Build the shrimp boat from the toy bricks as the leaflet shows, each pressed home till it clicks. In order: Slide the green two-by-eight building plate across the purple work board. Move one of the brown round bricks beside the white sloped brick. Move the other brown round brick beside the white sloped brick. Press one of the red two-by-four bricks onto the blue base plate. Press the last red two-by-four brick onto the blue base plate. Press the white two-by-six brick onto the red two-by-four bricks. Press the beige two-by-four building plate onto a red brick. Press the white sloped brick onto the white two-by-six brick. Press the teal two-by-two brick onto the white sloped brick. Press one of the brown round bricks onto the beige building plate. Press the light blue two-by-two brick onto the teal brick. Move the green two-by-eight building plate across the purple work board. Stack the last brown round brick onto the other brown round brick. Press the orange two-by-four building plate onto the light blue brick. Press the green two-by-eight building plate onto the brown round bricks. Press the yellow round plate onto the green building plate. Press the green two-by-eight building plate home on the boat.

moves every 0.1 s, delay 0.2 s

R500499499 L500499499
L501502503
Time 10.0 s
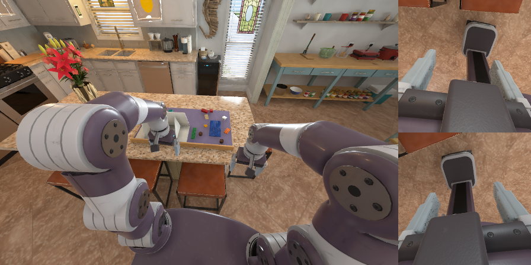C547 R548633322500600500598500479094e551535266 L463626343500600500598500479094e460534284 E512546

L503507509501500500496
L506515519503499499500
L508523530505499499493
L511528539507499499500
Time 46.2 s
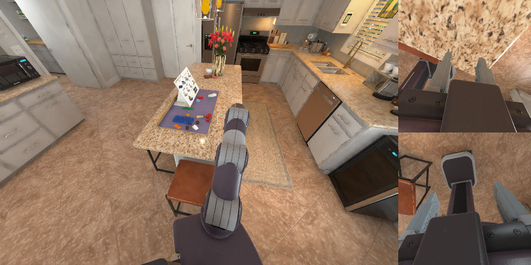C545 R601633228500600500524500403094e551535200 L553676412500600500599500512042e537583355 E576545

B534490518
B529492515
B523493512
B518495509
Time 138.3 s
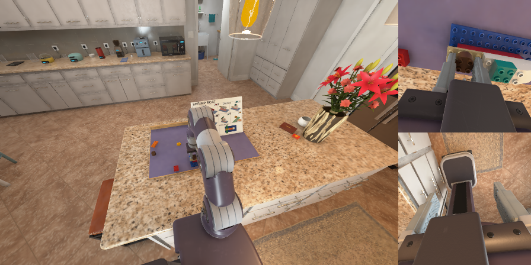C545 R601633228500600500524500403094e552535201 L492691386500600500597500523030e502576348 E576545

L499510500
L499509500
L500508500
L500505500
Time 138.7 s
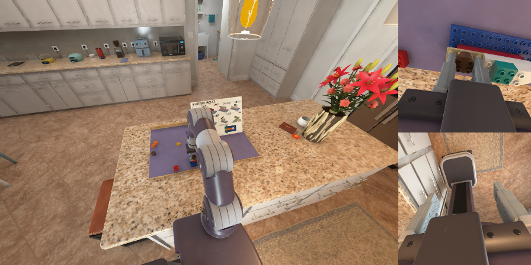C545 R601634228500600500524500403094e552535201 L492692387500600500597500523030e501578349 E576545

L500502500
hold
hold
hold
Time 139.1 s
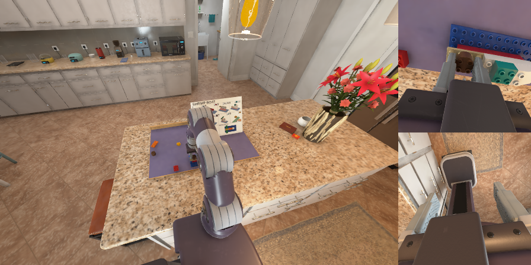C545 R601633228500600500524500403094e552535201 L492692387500600500597500523030e502577348 E576545

L500499500
hold
hold
hold
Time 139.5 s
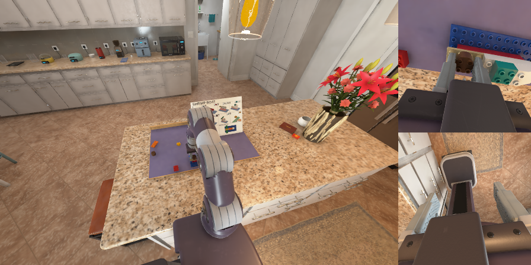C545 R601633228500600500524500403094e552535200 L492692386500600500597500522030e502577348 E576545

hold
hold
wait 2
L500499498500500500515
L500499498500500500506
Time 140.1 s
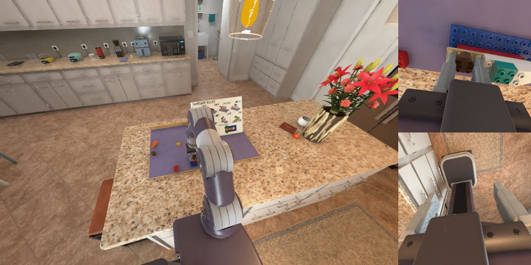C545 R601633227500600500524500403094e552535200 L492692386500600500597500522030e502577348 E576545

hold
L500495499
L499489500
L501479501500501500500
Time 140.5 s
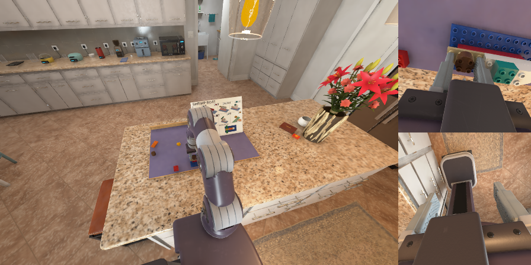C545 R601633227500600500524500403094e552535200 L492692386500600500597500522036e502577348 E576545

L504468503501502500504
L515468512502503501500
L528477526503504501504
L536489538504506501500
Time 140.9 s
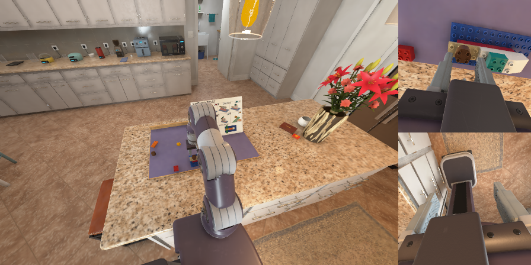C545 R601633227500600500524500403094e552535200 L492684387500600501598500521040e503571344 E576545

L537498544504507500503
L537503545505508500500
L536505543506508500504
L537505541506507500500
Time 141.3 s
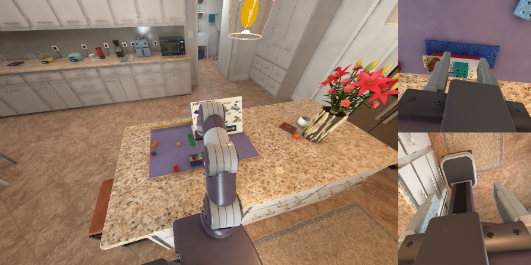C545 R601633228500600500524500403094e552535200 L506678402499600506599500513047e511572348 E576545

L537504539506507500500
L533508534506506500500
L528515528505505499500
L518518518503503499500
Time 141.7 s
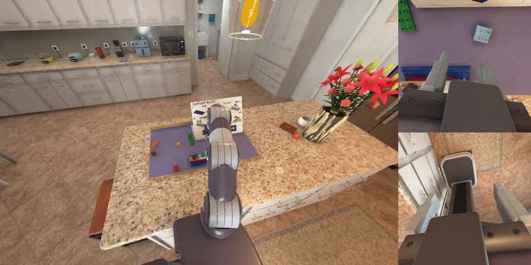C545 R601633227500600500524500403094e552535200 L521680419499599513600501503051e520582355 E576545

L509516508
L503511501
L501508498
L500504499
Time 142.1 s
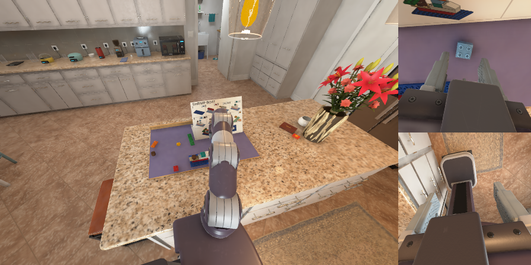C545 R601633227500600500524500403094e552535200 L530687427500599516600500498051e524592359 E576545

hold
hold
L500499499
hold
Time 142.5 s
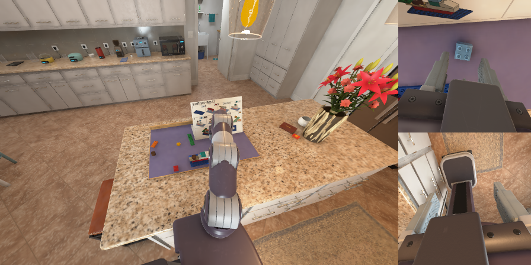C545 R601633227500600500524500403094e552535200 L530689428500599517600500498051e525594360 E576545

hold
L499498498
hold
L499499498
L500499498
hold
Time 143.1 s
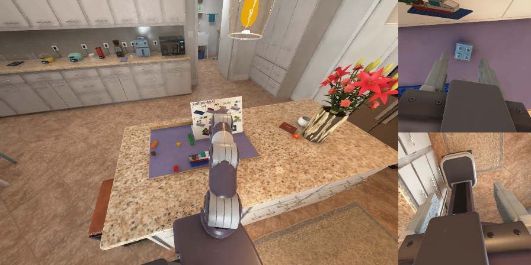C545 R601633227500600500524500403094e552535200 L530689427500599517600500498051e525594360 E576545

L500500499501500500503
L499504500
L499509501500500500494
L499516502
L499519503
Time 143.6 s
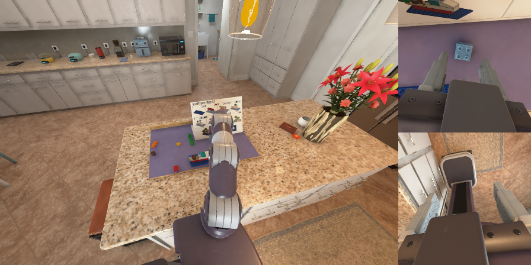C545 R601633227500600500524500403094e552535200 L530690427500598518600500498054e525594360 E576545

L498517502
L498512501
L498506500
L499502499
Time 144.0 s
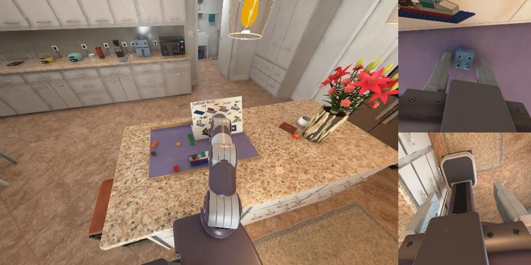C545 R601633227500600500524500403094e552535200 L530697429500599517600500498046e524602362 E576545

hold
hold
L499499500500500500460
L499499500500500500460
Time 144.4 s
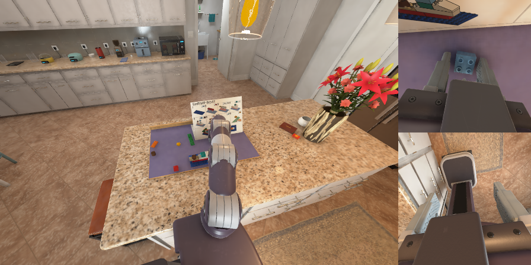C545 R601633227500600500524500403094e552535200 L529700429500599517600500498046e524604362 E576545

L499499499500500500470
hold
L500496498
L499489498
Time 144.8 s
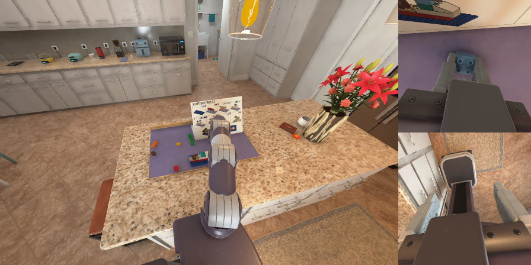C545 R601633227500600500524500403094e552535200 L529700429500599517600500498031e524604362 E576545

L498480497501499500500
L497467494500497500500
L494458489500496500500
L488457478499494500500
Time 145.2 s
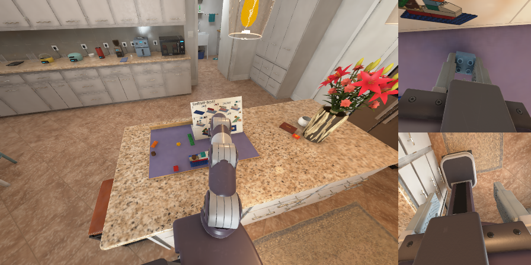C545 R601633227500600500524500403094e552535200 L529696429500598518600500499031e524600361 E576545

L482462467499493500500
L476474458499492500500
L472485452499492500500
L471492449499492500500
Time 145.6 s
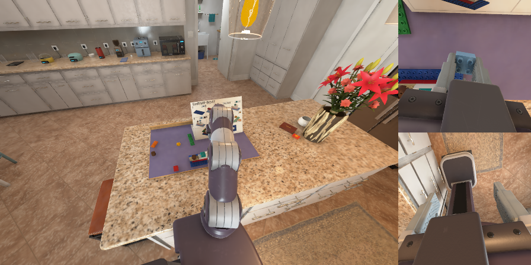C545 R601633227500600500524500403094e552535200 L523678419499598519600500508031e522581354 E576545

L473495449499493500500
L476498453498494501500
L480500459498495501500
L486504473
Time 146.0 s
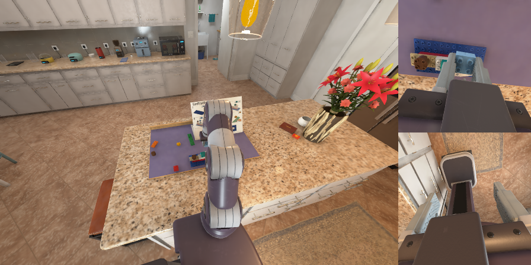C545 R601633227500600500524500403094e552535200 L513675401498598519598499517031e516567343 E576545

L491507485
L496507494
L499506498
hold
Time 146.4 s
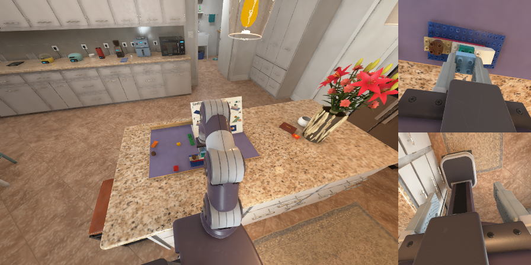C545 R601633228500600500524500403094e552535200 L506677390496598517598500522031e513564339 E576545

hold
L501499499
L502505500
L504511502
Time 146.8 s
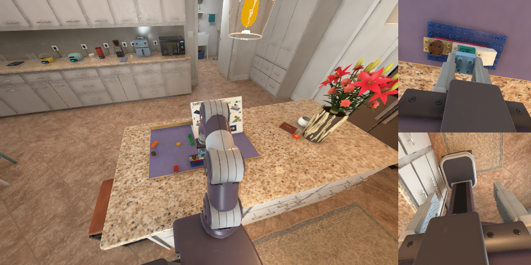C545 R601633227500600500524500403094e552535200 L506678389496598517598500522031e513565339 E576545

L503511501
L501508499
L501504499
L503501500
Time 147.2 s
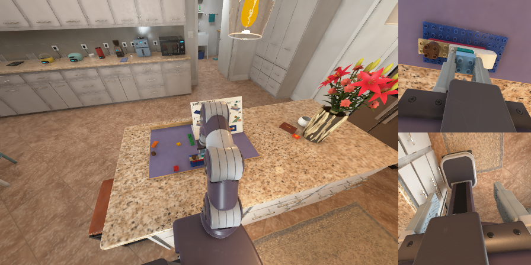C545 R601633228500600500524500403094e552535200 L507683390496599517598500522031e513568342 E576545

L502500501
L499499502
L497500501
L496500499
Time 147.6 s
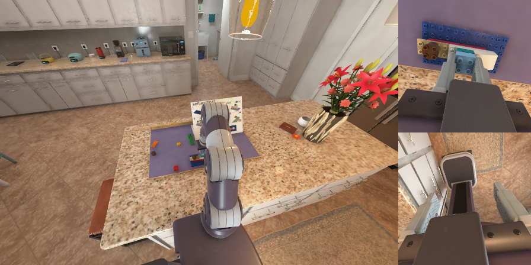C545 R601633228500600500524500403094e552535201 L508683391496599517598500522031e514568343 E576545

L497500496
L499500495
L501499495500500500500
L503500496
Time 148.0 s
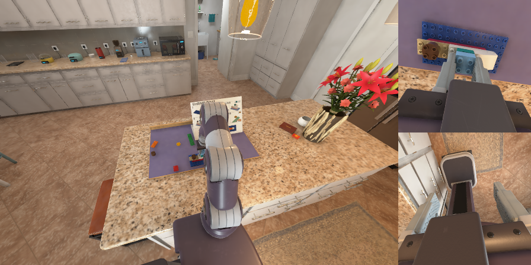C545 R601633228500600500524500403094e552535200 L507683391496598517598500522031e512568342 E576545

L504500499
L503500501
L501501501
L498503500
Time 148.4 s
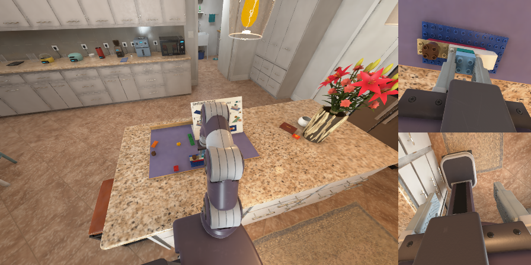C545 R601633228500600500524500403094e552535200 L508683390496598517598500522031e514568342 E576545

L498507500
L499510501
L499508501
hold
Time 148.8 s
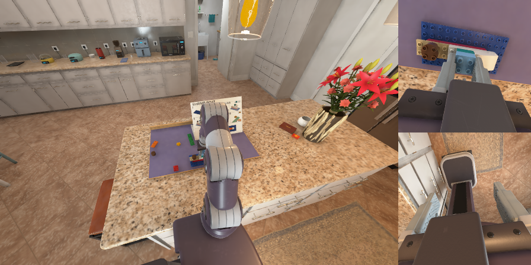C545 R601633228500600500524500403094e552535201 L507684391496598517598500522031e513569343 E576545

L499506500
L500503500
L500502499
hold
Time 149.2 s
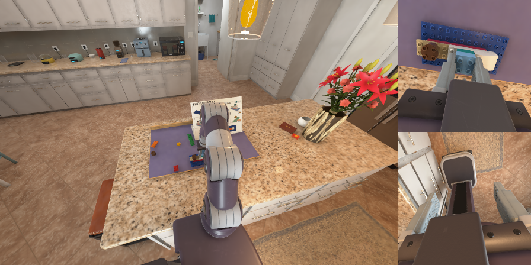C545 R601634228500600500524500403094e552535201 L508684391496598517598500522031e513569344 E576545

hold
hold
L500499499
hold
hold
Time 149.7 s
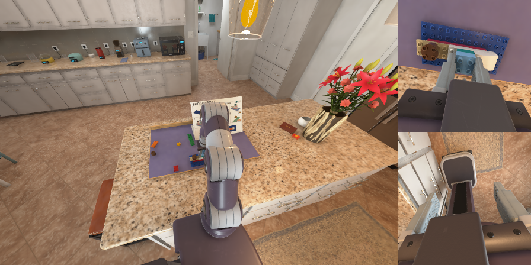C545 R601633228500600500524500403094e552535201 L508684390496598517598500522031e513569343 E576545

hold
L500499499500500500515
L500499499500500500511
hold
hold
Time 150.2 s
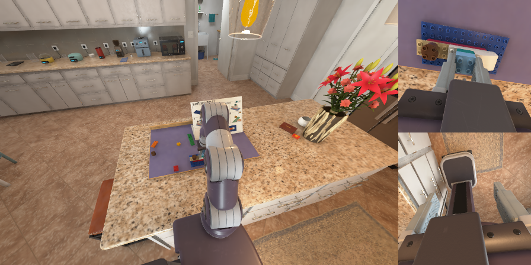C545 R601633228500600500524500403094e552535200 L508684390496598517598500522035e513569342 E576545

L500496499
L500490500
L497481503
L492473511500499500505
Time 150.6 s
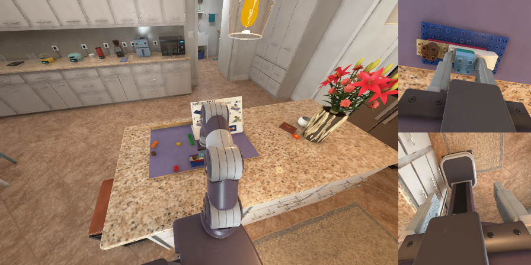C545 R601633228500600500524500403094e552535200 L508684390496598517598500522042e513568342 E576545

L484473522500498500500
L476484535500498500500
L469497545500498500504
L468507548500498500500
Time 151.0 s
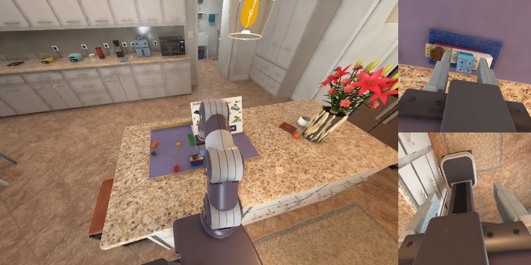C545 R601633228500600500524500403094e552535200 L504674395496598517597500523047e512564341 E576545

L471515543500497500500
L478525532
L486529520502498501500
L492524509502499501500
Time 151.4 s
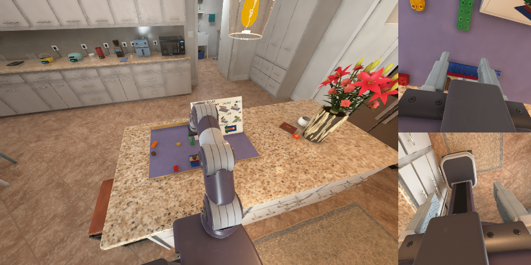C545 R601633228500600500524500403094e552535200 L492676414496599516596500526051e505577351 E576545

L497517502501500501504
L499511500
L500507500501500500497
hold
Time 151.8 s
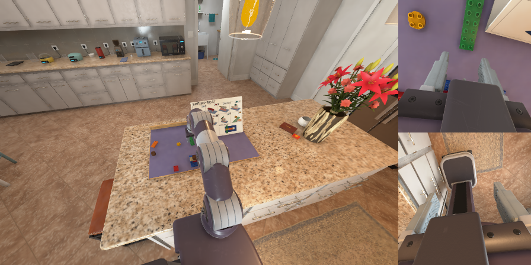C545 R601633227500600500524500403094e552535200 L488686420496599516596500528052e502588356 E576545

hold
hold
hold
hold
L500504502500500500503
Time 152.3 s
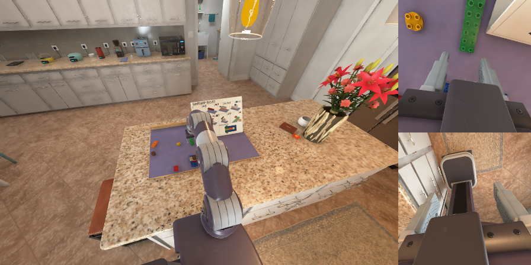C545 R601633227500600500524500403094e552535200 L488689420495598517596500528052e502589356 E576545

L500511506500500500494
L499519511
L498524513
L498521510
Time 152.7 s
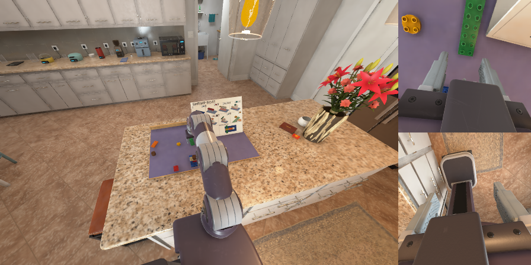C545 R601633227500600500524500403094e552535200 L488691422495599517596500528055e502592358 E576545

L499516504
L500508501
L500503499
hold
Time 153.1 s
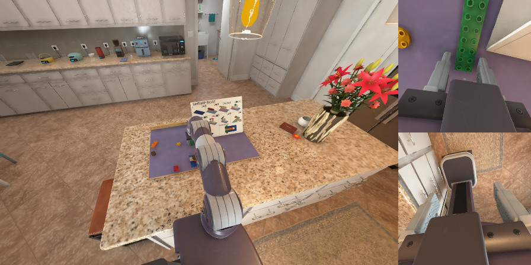C545 R601633227500600500524500403094e552535200 L487700426496599516596500528046e502603360 E576545

hold
L500499500500500500460
L500499500500500500460
L500499499500500500465
